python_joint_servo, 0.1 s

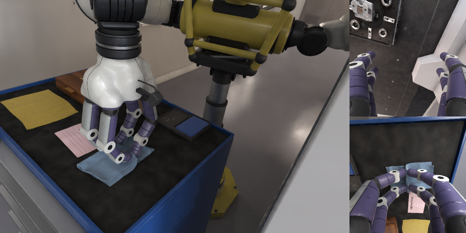R joints 104 4 -97 49 104 -94 60, 880 -57 30, 0 1 -100, 96 -28 0, 0, tips 29 -16 232, 29 10 229, -29 13 231, -29 -13 231. L joints 2 114 3 87 -66 95 -92, 517 868 133, 0 0 -100, 0 -100 0, 202, tips 29 117 235, 29 -117 234, -29 -117 234, -29 117 234. Torso joints 547. Camera 1249 206 417, -79 -29 -54, -40 91 10
right.servo_j([1.811, 0.078, -1.696, 0.852, 1.823, -1.645, 1.051])
right.gripper.move(0.000)
right.move_thumb(0.029, -0.016, 0.232)
right.move_index(0.029, 0.010, 0.229)
right.move_middle(-0.029, 0.013, 0.231)
right.move_ring(-0.029, -0.013, 0.231)
left.servo_j([0.032, 1.986, 0.045, 1.522, -1.158, 1.662, -1.597])
left.gripper.move(0.202)
left.move_thumb(0.029, 0.117, 0.235)
left.move_index(0.029, -0.117, 0.234)
left.move_middle(-0.029, -0.117, 0.234)
left.move_ring(-0.029, 0.117, 0.234)
torso.move(0.547)

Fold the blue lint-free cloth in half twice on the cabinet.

right.servo_j([1.816, 0.073, -1.695, 0.844, 1.822, -1.652, 1.048])
right.gripper.move(0.038)
right.move_thumb(0.029, -0.034, 0.234)
right.move_index(0.029, 0.035, 0.235)
right.move_middle(-0.029, 0.034, 0.234)
right.move_ring(-0.029, -0.034, 0.234)
